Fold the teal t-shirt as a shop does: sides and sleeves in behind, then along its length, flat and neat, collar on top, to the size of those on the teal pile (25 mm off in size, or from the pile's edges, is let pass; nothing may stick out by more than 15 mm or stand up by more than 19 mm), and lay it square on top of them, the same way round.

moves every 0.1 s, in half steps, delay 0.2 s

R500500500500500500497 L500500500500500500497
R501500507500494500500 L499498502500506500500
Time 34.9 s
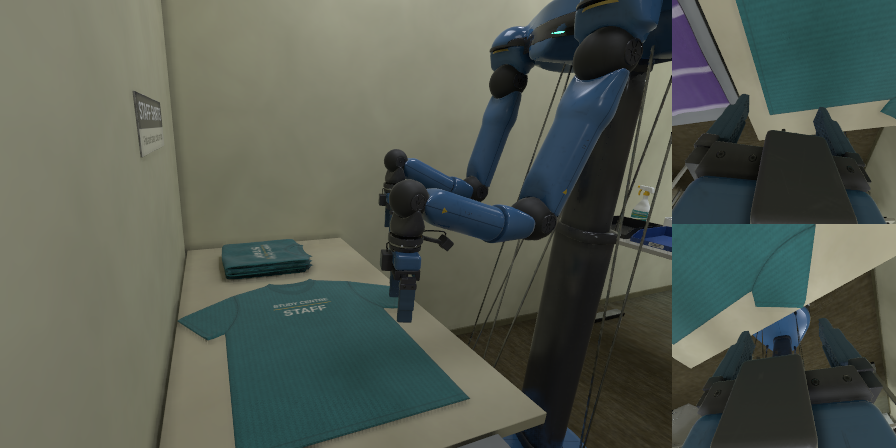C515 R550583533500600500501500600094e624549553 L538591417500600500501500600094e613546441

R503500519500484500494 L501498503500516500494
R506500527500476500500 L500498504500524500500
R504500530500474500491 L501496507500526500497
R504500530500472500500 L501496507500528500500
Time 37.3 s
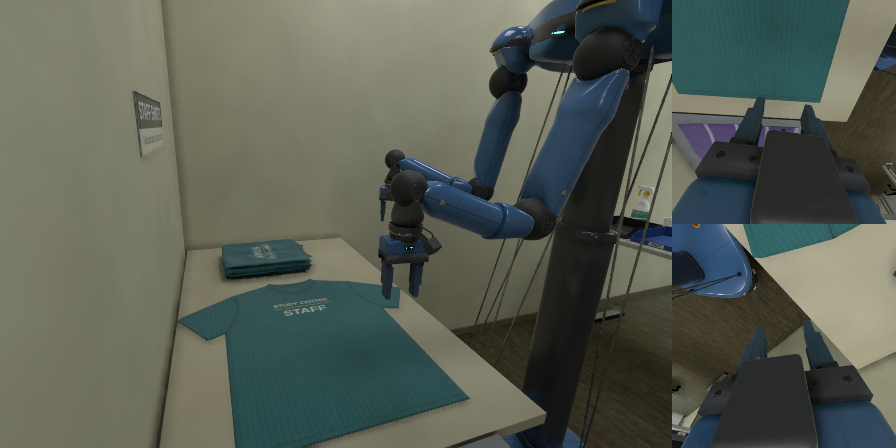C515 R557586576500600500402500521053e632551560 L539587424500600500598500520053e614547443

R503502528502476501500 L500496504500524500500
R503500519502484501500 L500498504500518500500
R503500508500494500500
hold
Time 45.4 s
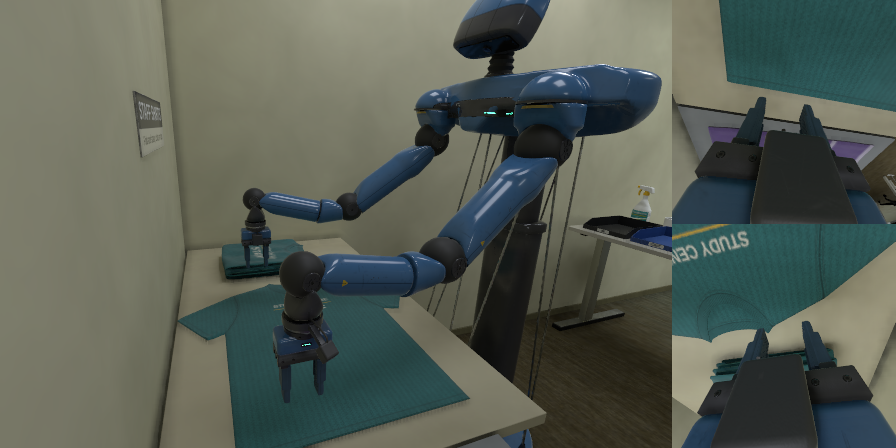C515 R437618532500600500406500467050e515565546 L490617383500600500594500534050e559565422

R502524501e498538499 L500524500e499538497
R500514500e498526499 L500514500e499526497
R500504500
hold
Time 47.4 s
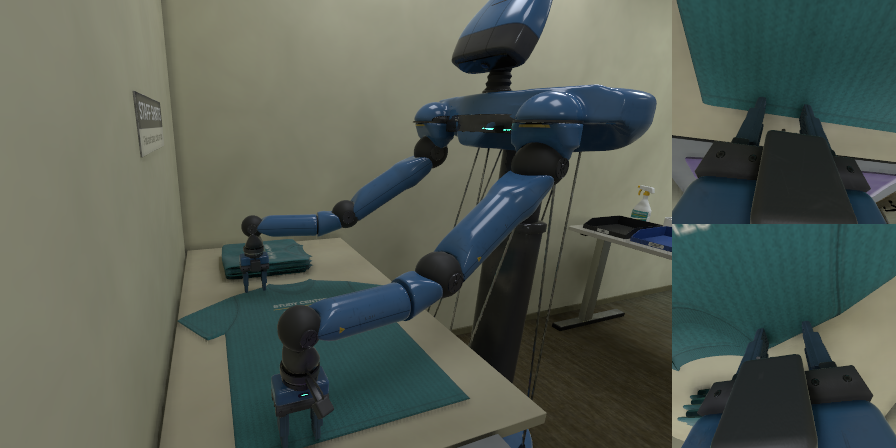C515 R434641533500600500406500467050e513572546 L489640382500600501594500533050e558573421

hold
L500500500
hold
hold
R500502500 L500502500
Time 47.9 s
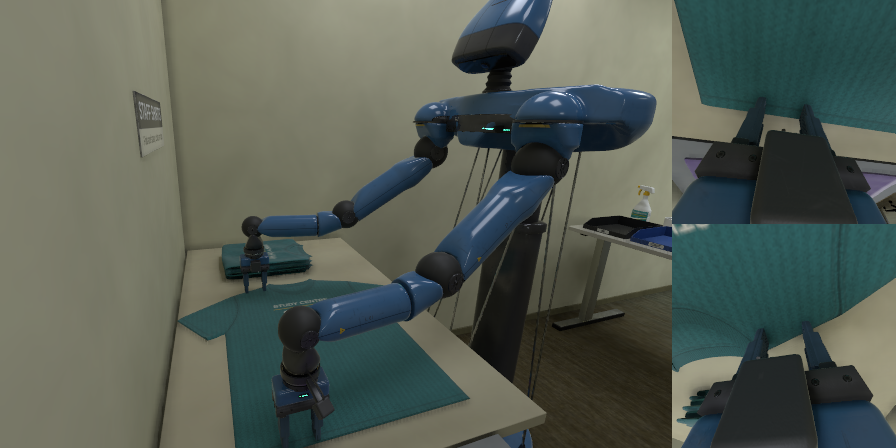C515 R434641533500600500406500467050e513572546 L489641382500600501594500533050e558573421

R500504500 L500506500
R500504500 L500508500
R501504498 L500506500
hold
R500504500
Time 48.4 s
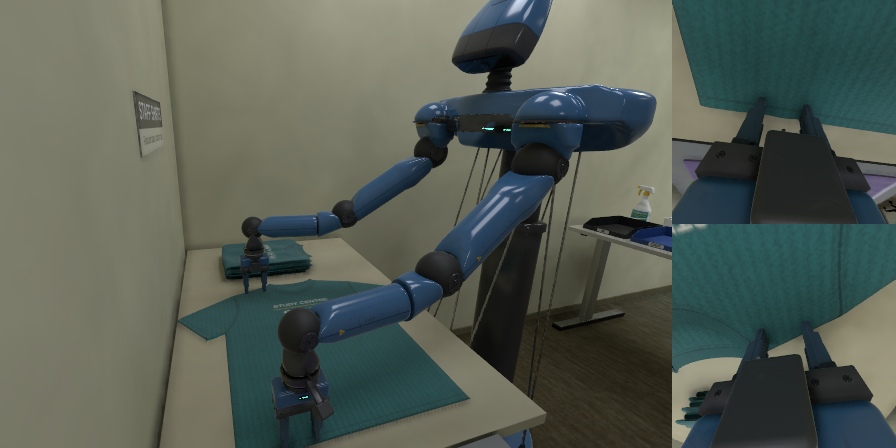C515 R434642533500600500406500467050e512572546 L489642382500600501594500533050e558572421

hold
L501504503
hold
hold
R500504500500500500496 L500504500500500500496
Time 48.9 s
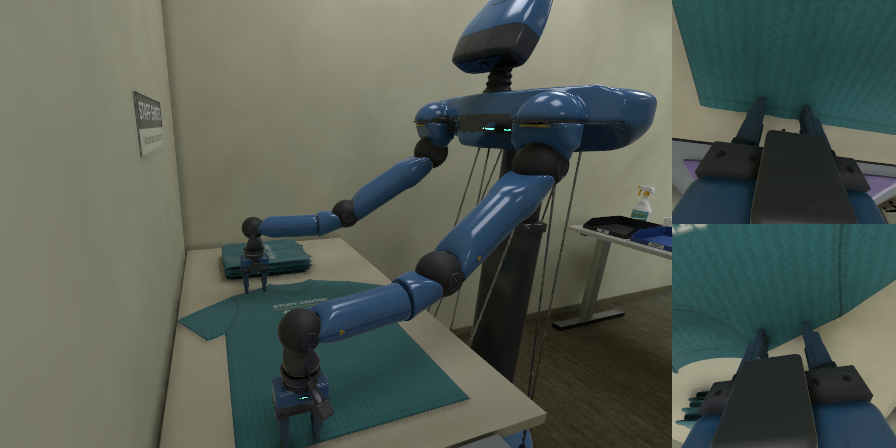C515 R434642533500600500406500467050e512572546 L489642382500600501594500533050e558572421

hold
hold
hold
hold
hold
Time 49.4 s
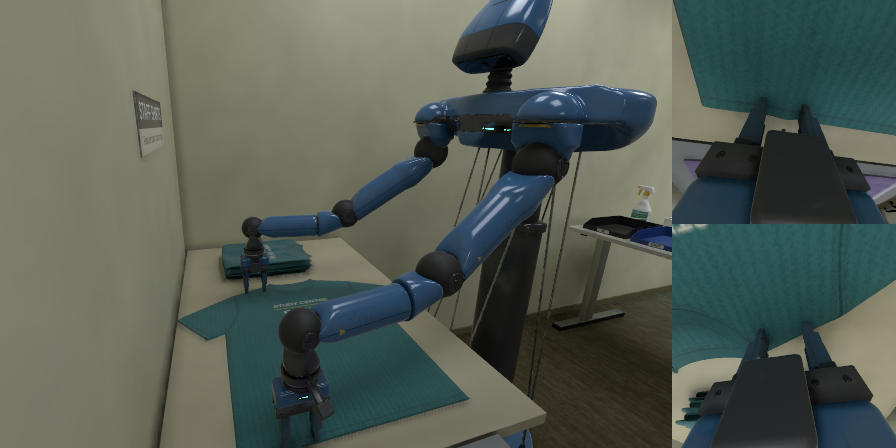C515 R434642533500600500406500466046e512572546 L489642382500600500594500533046e558573421

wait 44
R500504500502500501495 L500506500500500500495
hold
hold
hold
hold
